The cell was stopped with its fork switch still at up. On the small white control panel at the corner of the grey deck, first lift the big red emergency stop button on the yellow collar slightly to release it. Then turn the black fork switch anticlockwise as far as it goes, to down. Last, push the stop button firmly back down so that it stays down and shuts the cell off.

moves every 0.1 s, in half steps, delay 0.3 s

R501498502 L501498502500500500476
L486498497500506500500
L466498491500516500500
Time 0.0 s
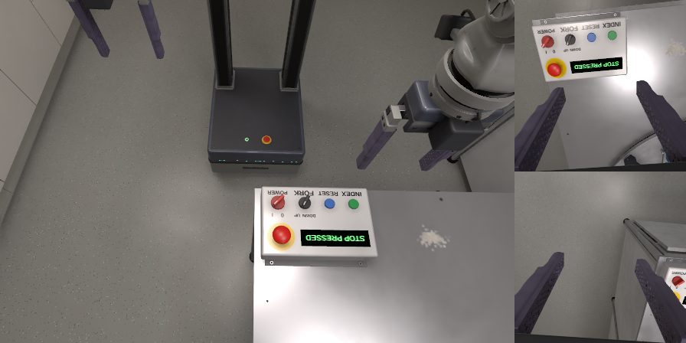C564 R450590352500600500600500499080e454527377 L551590301500600500600500499080e551527327

L440498483500526500500
L428498479500532500500
L421498478500536500500
L419498479500538500500
L418498477500538500500
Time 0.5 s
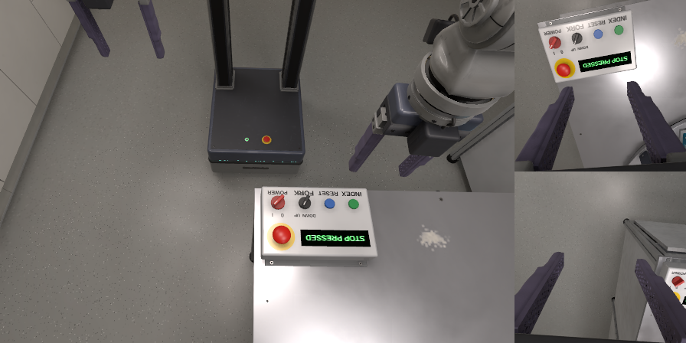C564 R451590353500600500600500499080e454527377 L544590299500600500599500488056e546527325

L420498476500536500500
L429498478498532501500
L441498484498526501500
L464498492500516500500
L481498497501508502500
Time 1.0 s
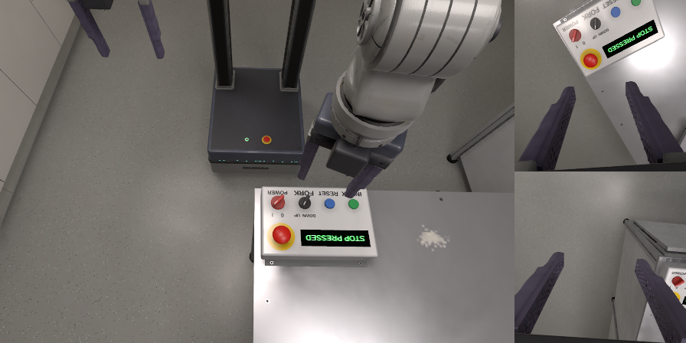C564 R450590352500600500600500499080e454527377 L526590294500600500592500461056e530527319

hold
hold
hold
R501500502 L501500502
R501508502e500510500 L501506502e500510500
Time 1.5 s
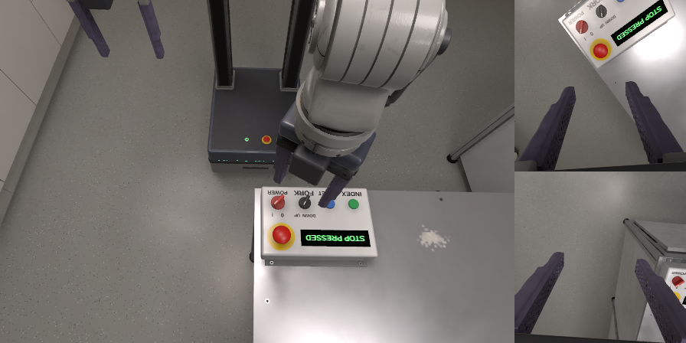C564 R450590352500600500600500499080e454527377 L518590292500600500586501450056e522527316

R501518502e500520500 L501518502e500520500
R500528500e500530500 L503528501e498530501
R500538500e500540500 L501538502e498540501
R500548500e500546500 L501548502e498546501
R501556502e501550502 L500556500e498550501
R501562502e501550502 L500562500e500550500
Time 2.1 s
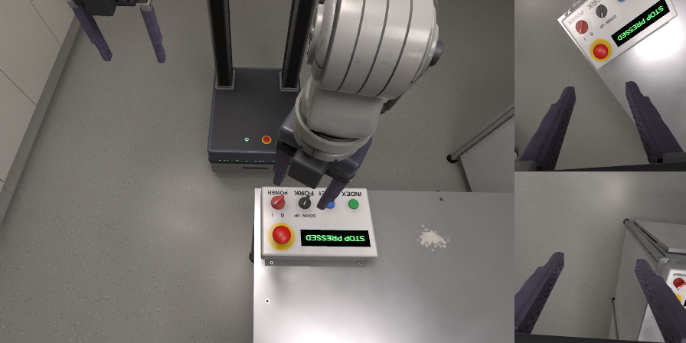C564 R450593353500600500600500499080e454530377 L518593292499600500586501450056e522530316

R501562502e501550502 L501562502e498550501
R501560502e500550500 L501560502e498550501
R501562502e500550500 L501562502e498550501
R501562502e500550500 L501562502e498550501
R501562502e500550500 L501562502e498550501
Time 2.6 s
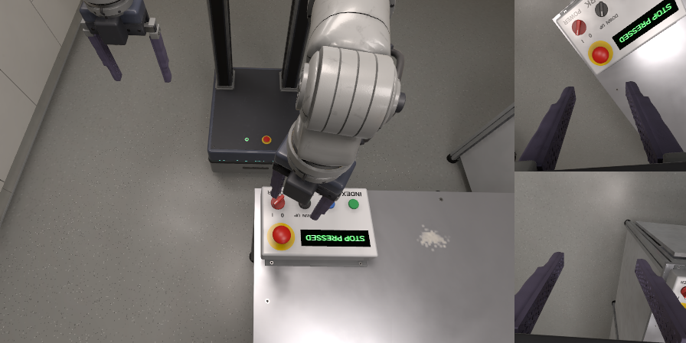C564 R450605352500600500600500499080e454542377 L518605292499600500586501450056e522542316

R501560502e500550500 L501560502e498550501
R501560502e500550500 L501560502e500550500
R501560502e500550500 L501560502e500550500
R501560502e500550500 L500560500e500550500
R501562502e500550500 L500562500e500550500
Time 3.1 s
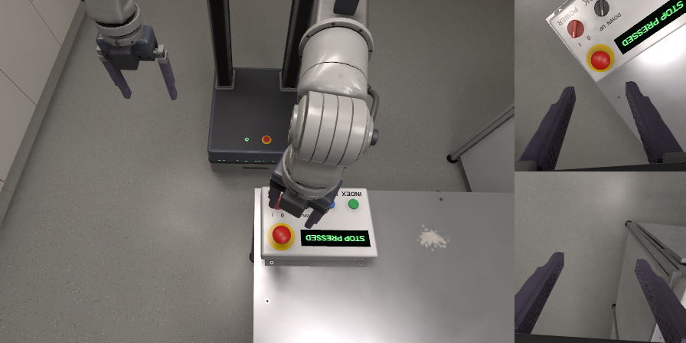C564 R450618352500600500600500499080e454555377 L518618292499600500586501450056e522555316

R500562500e500550500 L501562502e498550501
R500560500e500550500 L501560502e498550501
R500560500e500550500 L501560502e498550501
R501560502e500550500 L500560500e500550500
R501562502e500550500 L501562502e498550501
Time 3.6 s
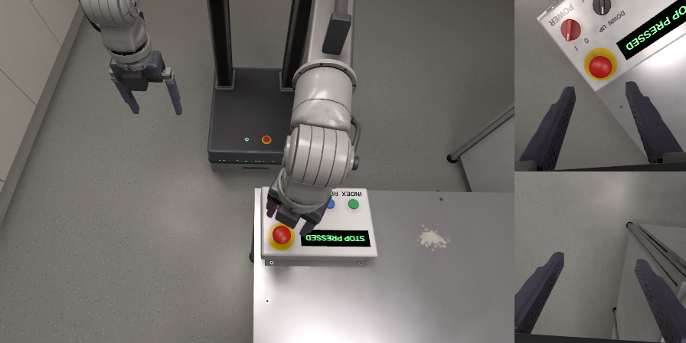C564 R450630352500600500600500499080e454567377 L518630292499600500586501450056e522567316

R501560502e500550500 L501560502e498550501
R501562502e500550500 L501562502e498550501
R501560502e500550500 L501560502e500550500
R501554502e500550500 L501554502e500550500
R500544500e500546500 L501544502e500546500
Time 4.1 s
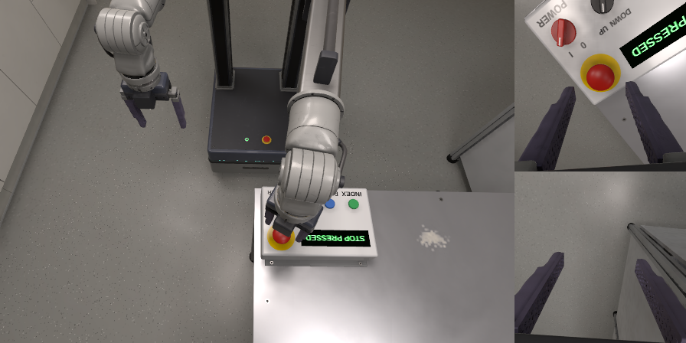C564 R450641352500600500600500499080e454580377 L518642292499600500586501450056e522580316

R500530500e500532500 L500530500e500532500
hold
hold
L501496502
R501498502
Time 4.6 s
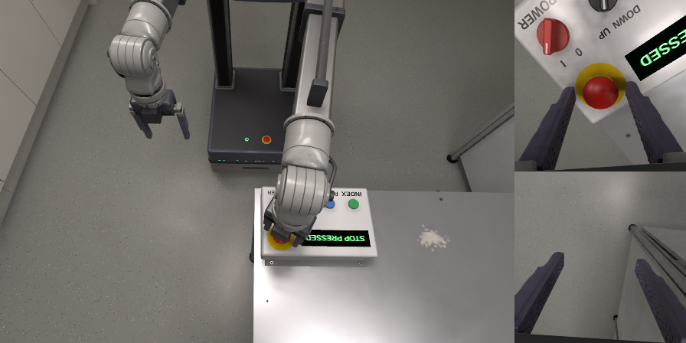C564 R450654352500600500600500499080e454591377 L518654292499600500586501450056e522591316

hold
hold
L500498500499500498460
L499498498500500500460
L499498498500500500460
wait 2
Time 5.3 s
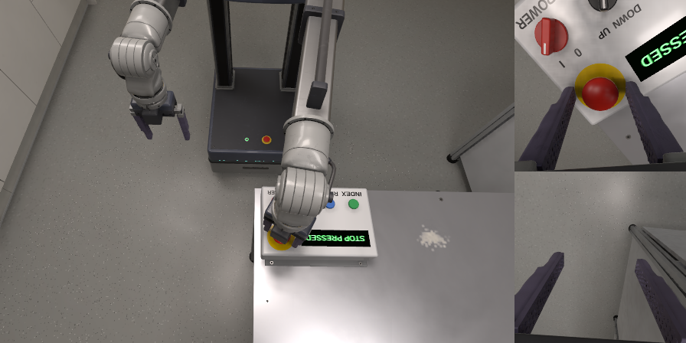C564 R450654352500600500600500499080e454592377 L518654292499600500586501450056e522592316

L501498502500500500460
L501498502500500500461
hold
hold
hold
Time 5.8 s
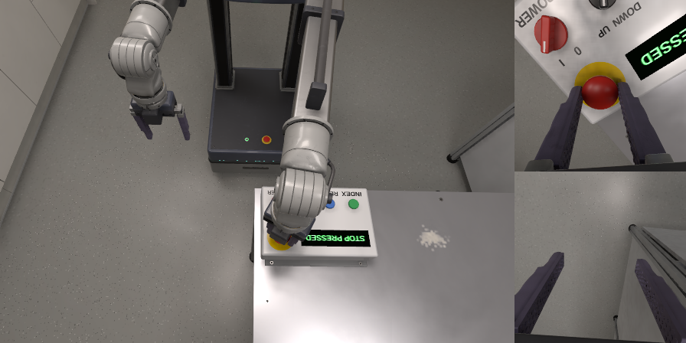C564 R450654352500600500600500499080e454592377 L518654291500600500586501450039e522592316

hold
hold
hold
L502498504
hold
hold
R501496502 L502496504
R501490502 L502490504
R501486502 L502486504
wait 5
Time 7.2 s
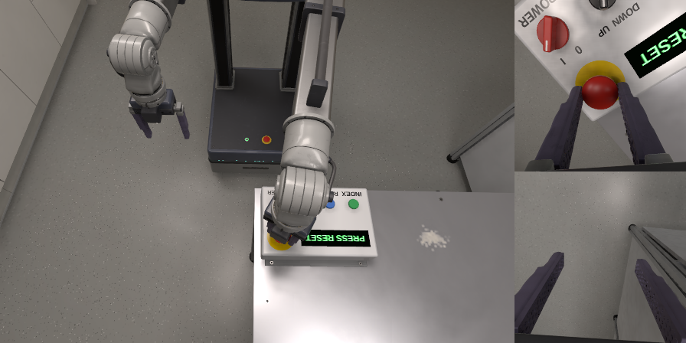C564 R450653352500600500600500499080e454590377 L518653291500600500586501450038e522590316

hold
hold
hold
L502498504500500500514
L502498504500500500512
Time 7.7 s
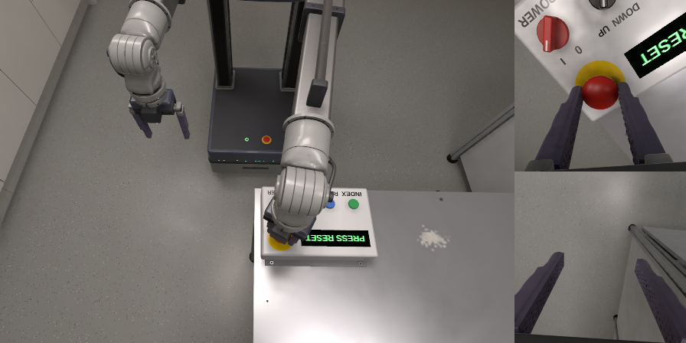C564 R450653352500600500600500499080e454590377 L518653291500600500586501450038e522590316

hold
hold
hold
hold
L505498507
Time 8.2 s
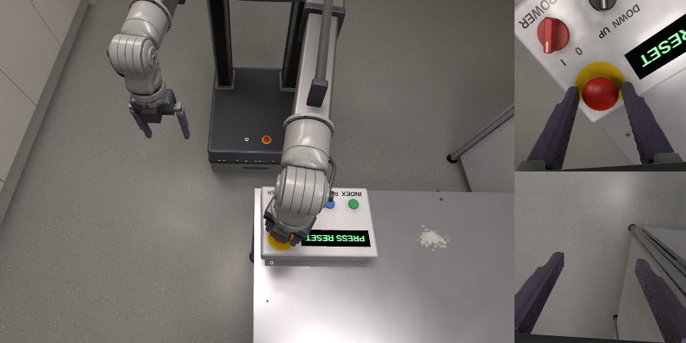C564 R450653352500600500600500499080e454590377 L518653292500600501586501450052e522590316

L520498526
L538498551500500500480
L553496571
L556496578500502500477
L548498566
L538498551
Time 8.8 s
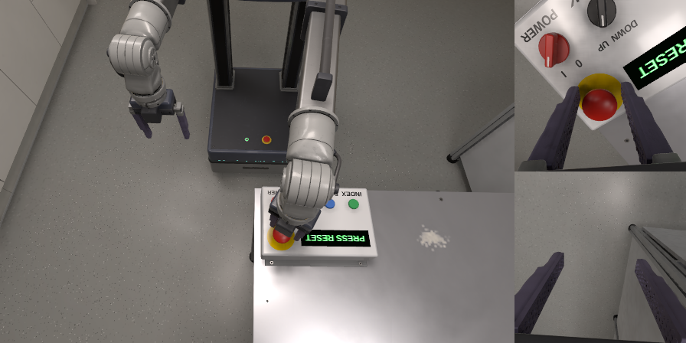C564 R450653352500600500600500499080e454590377 L521653296500600500586501450042e525590320

L523498532
L512498519500500500482
hold
hold
hold
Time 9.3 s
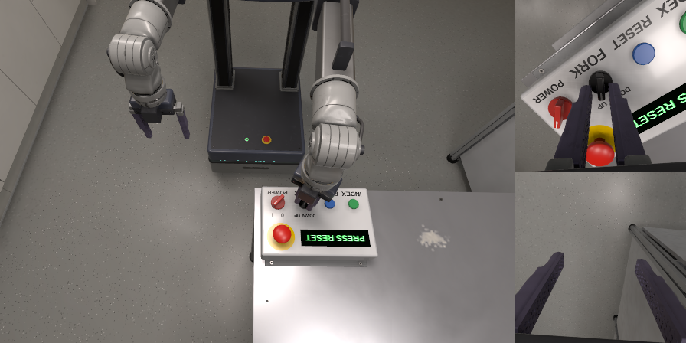C564 R450653352500600500600500499080e454590377 L531653310500600500586501449019e534590335

L502498504500490500500
L502498504500464500500
L502498504500434500500
L502498504500412500500
L500498504500402500500
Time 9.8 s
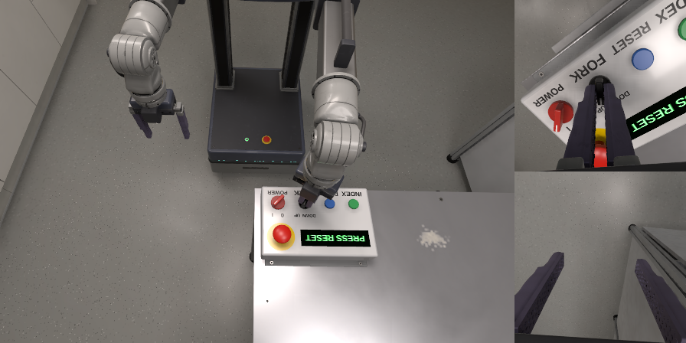C564 R450653352500600500600500499080e454590377 L532653310500600500587500451008e535590335

L500498504500404500500
L500498504500410500500
L500498504500426500500
L500498504500446500514
L500498504500468500510
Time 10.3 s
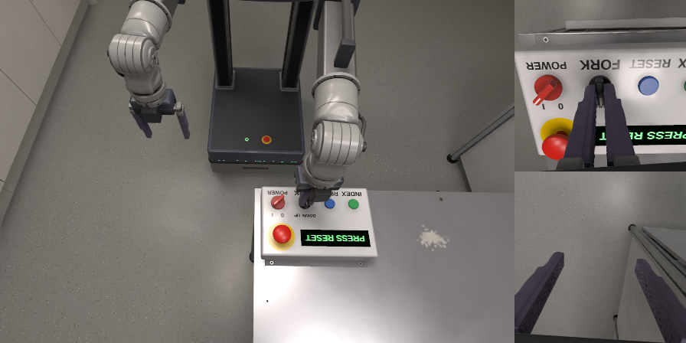C564 R451653352500600500600500499080e454590377 L532653310500600500599500514008e535590335

hold
hold
hold
hold
hold
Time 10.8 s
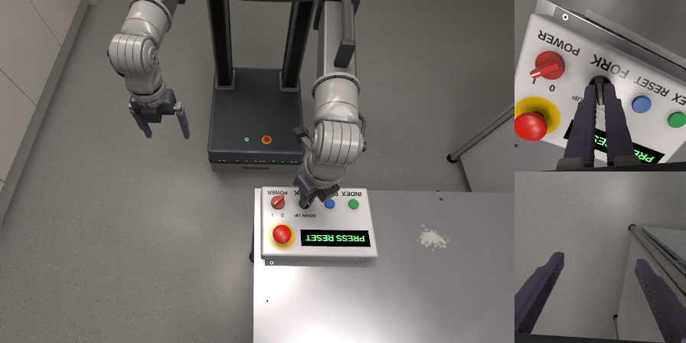C564 R450653352500600500600500499080e454590377 L532653310500600500586500551012e535590335

hold
hold
R501492502 L500492500
R501478502e500480500 L500478500e499480498
R500464500e500466500 L500464500e499466498
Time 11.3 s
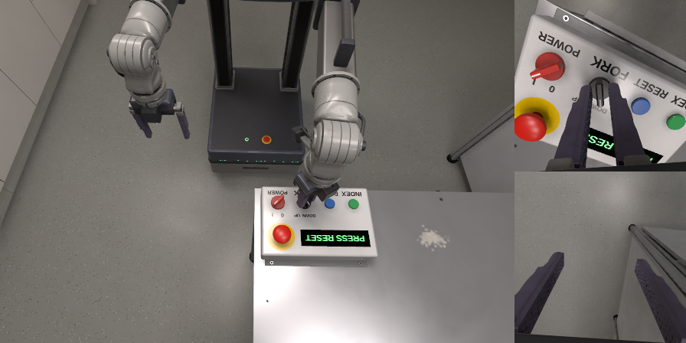C564 R450653352500600500600500499080e454590377 L532653311500600500586500551018e535590336

R500456500e500460500 L501456502e500460500
R500464500e500466500 L501464502e500466500
hold
hold
hold
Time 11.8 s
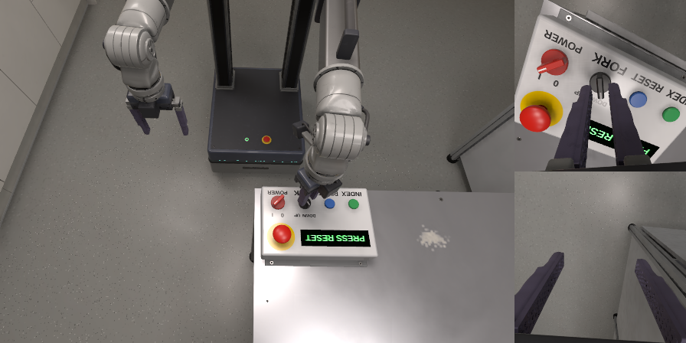C564 R450648352500600500600500499080e454585377 L532648310500600500586500552018e535585336

hold
L492498492500500500482
L476498471
L459498446
L446498426
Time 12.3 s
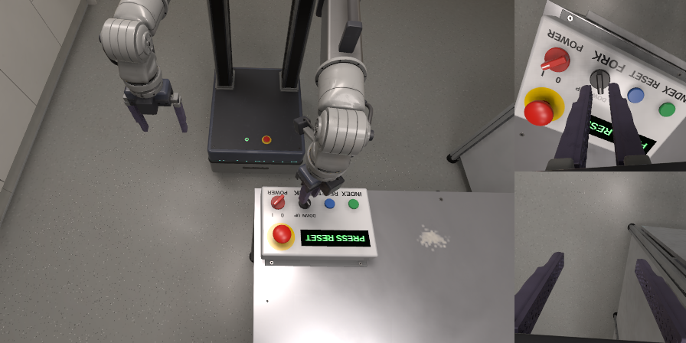C564 R450646352500600500600500499080e454583377 L532646310500600500586500552018e535583336

L442498423
L451498432
L464498452
hold
L495498493
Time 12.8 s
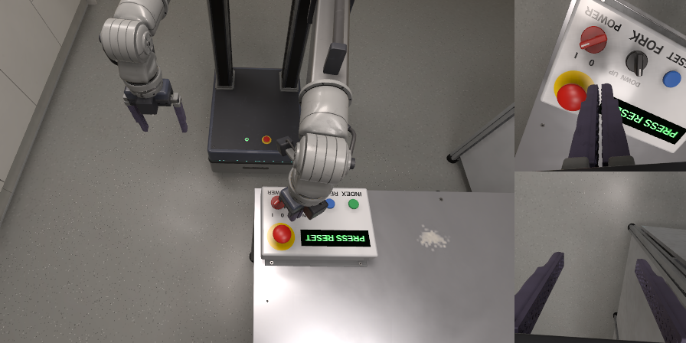C564 R450646352500600500600500499080e454583377 L523646298500600500586500552000e526583323

hold
hold
hold
hold
hold
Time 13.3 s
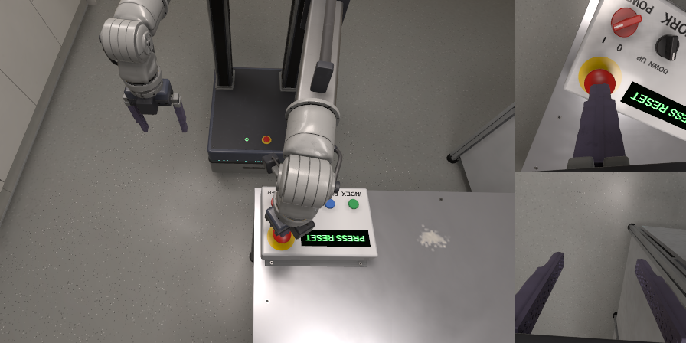C564 R450646352500600500600500499080e454583377 L518646291500600500586500552000e522583316

R501498502
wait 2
R501504502e500506500 L500504500e500506500
R501516502e500518500 L498516501e500518500
R501524502e500526500 L499524503e500526500
R500520500e500522500 L501520502e500522500
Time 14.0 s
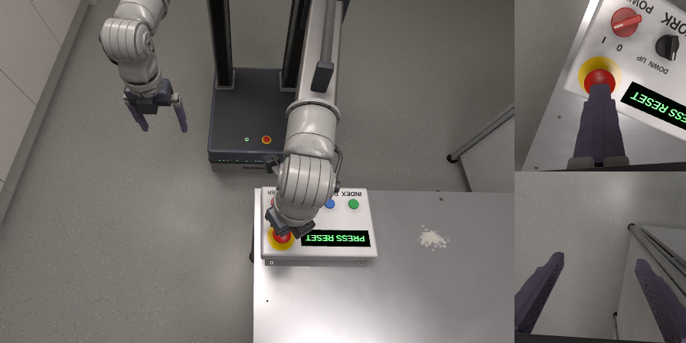C564 R450646352500600500600500499080e454583377 L518646291500600500586500552000e522583316

hold
hold
hold
hold
R501488502e501490502 L501488502e500490500
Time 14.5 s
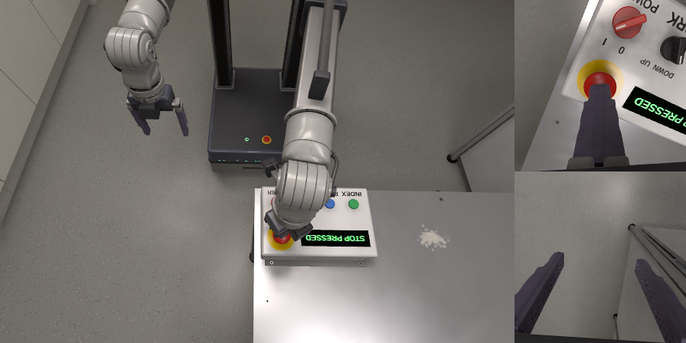C564 R450650352500600500600500499080e454587377 L518650291500600500586500552000e522587316

R501474502e501476502 L501472502e500476500
R501454502e500460500 L501454502e500460500
R501440502e500450500 L501440502e499450498
R501432502e500448500 L500432500e499448498
R501434502e500448500 L500432500e499448498
R501434502e500450500 L498434501e500450500
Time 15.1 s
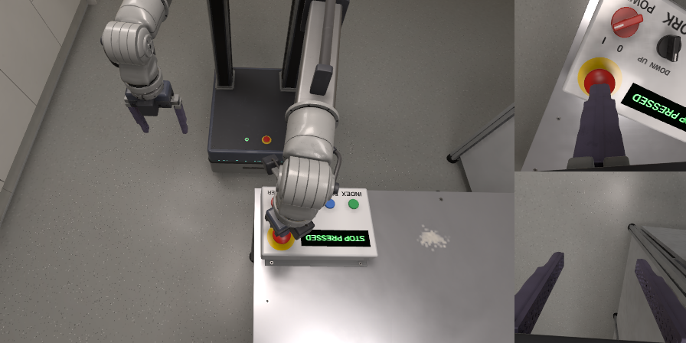C564 R450646352500600500600500499080e454583377 L518646292500600500586500552000e522583316

R500440500e500450500 L499440503e500450500
R500450500e500454500 L501450502e500454500
hold
hold
hold
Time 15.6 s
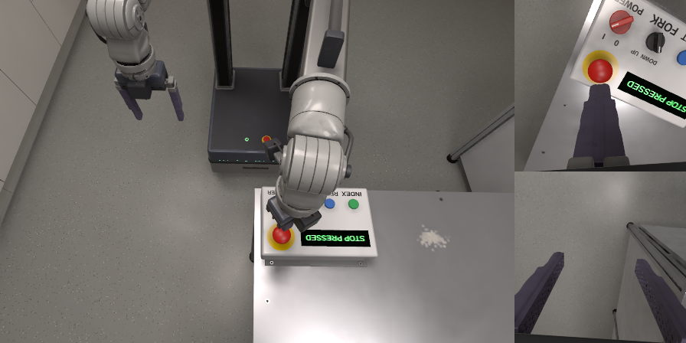C564 R450633352500600500600500499080e454570377 L518633291500600500586500552000e522570316

L501498502500500500540
L501498502500500500540
L501496502500500500540
L500496500500500500540
L500498500500500500540
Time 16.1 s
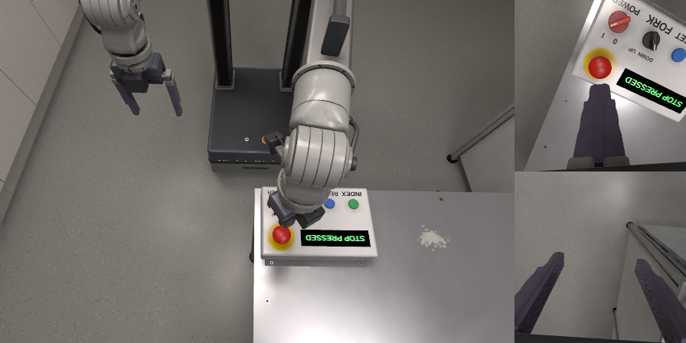C564 R450630352500600500600500499080e454567377 L518630291500600500586500552000e522567316

L501498502500500500540
L499498503500500500540
L501498502500500500540
L501498502500500500540
L501498502500500500536
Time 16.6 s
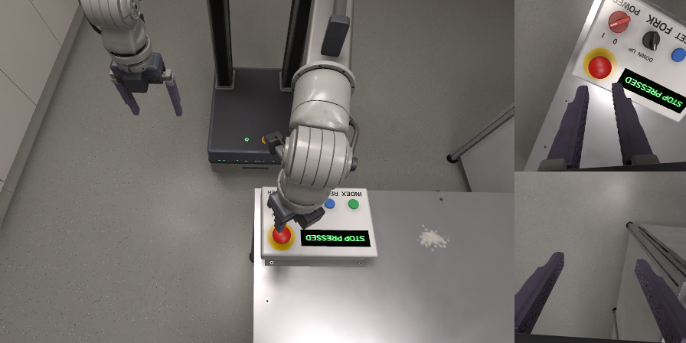C564 R450630352500600500600500499080e454567377 L518630291500600500586500552030e522567316

hold
hold
hold
hold
hold
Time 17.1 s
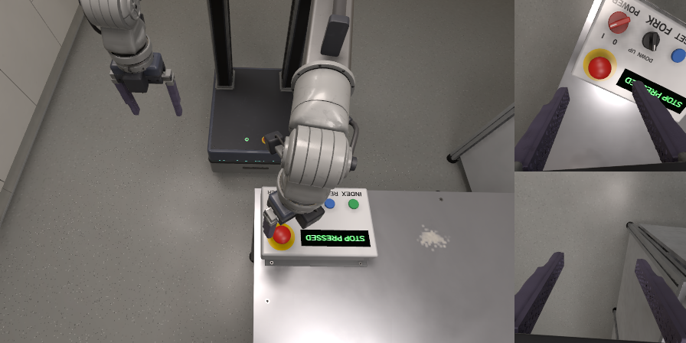C564 R450630352500600500600500499080e454567377 L518630292500600500586500552071e522567316

hold
hold
hold
hold
hold
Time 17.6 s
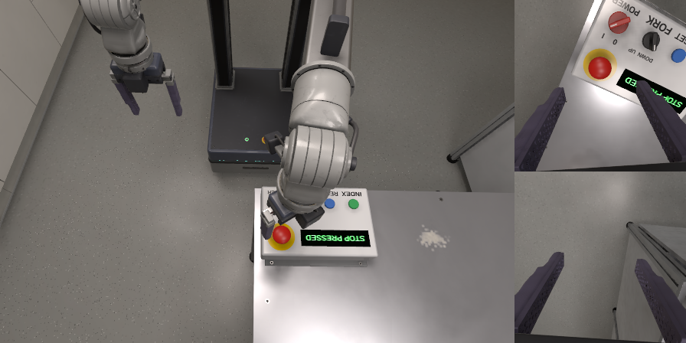C564 R450630352500600500600500499080e454567377 L518630292500600500586500551080e522567316

hold
hold
hold
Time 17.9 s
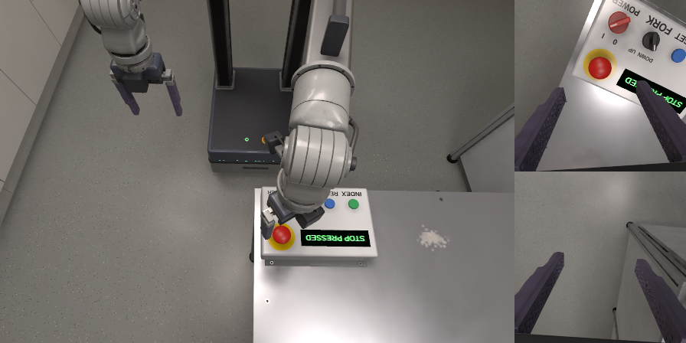C564 R450630352500600500600500499080e454567377 L518630292500600500586500551080e522567316

hold
hold
hold
hold
hold
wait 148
done
